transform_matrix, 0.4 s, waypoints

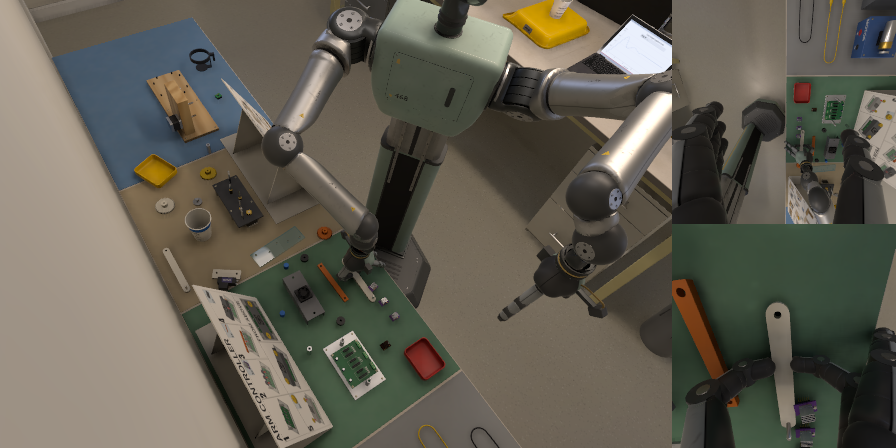R 424 -16 865, 0 1 -100, -82 57 1, 14, tips 0 -18 128, 23 95 135, 0 14 130, -23 95 136. L 559 366 1327, 0 0 -100, 77 -63 0, 126, tips 0 76 145, 23 -74 147, 0 -74 147, -23 -74 147. Base. Camera 1077 73 2160, -52 -14 -84, -38 92 8
right matrix: -0.570 -0.822 -0.004 0.424 -0.822 0.570 0.008 -0.016 -0.004 0.008 -1.000 0.865; gripper: 0.014; thumb: 0.000 -0.018 0.128; index: 0.023 0.095 0.135; middle: 0.000 0.014 0.130; ring: -0.023 0.095 0.136
left matrix: 0.633 0.774 0.001 0.559 0.774 -0.633 -0.004 0.366 -0.003 0.003 -1.000 1.327; gripper: 0.126; thumb: 0.000 0.076 0.145; index: 0.023 -0.074 0.147; middle: 0.000 -0.074 0.147; ring: -0.023 -0.074 0.147
base: 0.000 0.000 0.000

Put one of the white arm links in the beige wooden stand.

right matrix: -0.571 -0.821 0.005 0.429 -0.821 0.571 0.002 -0.020 -0.004 -0.003 -1.000 0.872; gripper: 0.000; thumb: 0.000 -0.005 0.121; index: 0.023 0.089 0.140; middle: 0.000 -0.007 0.116; ring: -0.023 0.089 0.140
left matrix: 0.633 0.774 0.000 0.560 0.774 -0.633 -0.003 0.365 -0.002 0.002 -1.000 1.327
